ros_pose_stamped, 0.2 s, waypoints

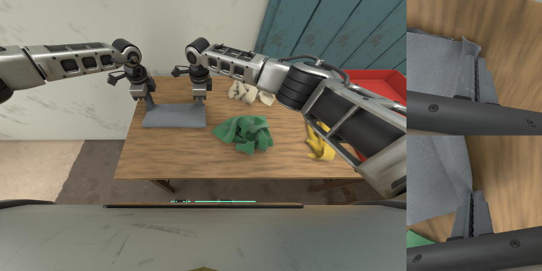R 515 14 835, 0 0 -100, 100 1 0, 2. L 511 224 834, 0 0 -100, 100 1 0, 2. Base. Head 0 60. Camera 107 0 1266, 50 0 -87, 0 -100 0
right_pose: {position: {x: 0.5154, y: 0.0139, z: 0.8349}, orientation: {x: 0.702, y: 0.712, z: -0.001, w: 0.002}}
right_gripper: {position: 0.0023}
left_pose: {position: {x: 0.5107, y: 0.2237, z: 0.8345}, orientation: {x: -0.704, y: -0.711, z: 0.000, w: 0.001}}
left_gripper: {position: 0.0023}
base: {forward: 0.0000, left: 0.0000, turn_left: 0.000}
head: {pan: 0.001, tilt: 1.048}

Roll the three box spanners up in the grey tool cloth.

right_pose: {position: {x: 0.5156, y: 0.0140, z: 0.8352}, orientation: {x: 0.702, y: 0.713, z: 0.004, w: 0.001}}
right_gripper: {position: 0.0005}
left_pose: {position: {x: 0.5106, y: 0.2237, z: 0.8349}, orientation: {x: -0.704, y: -0.710, z: 0.000, w: -0.003}}
left_gripper: {position: 0.0000}
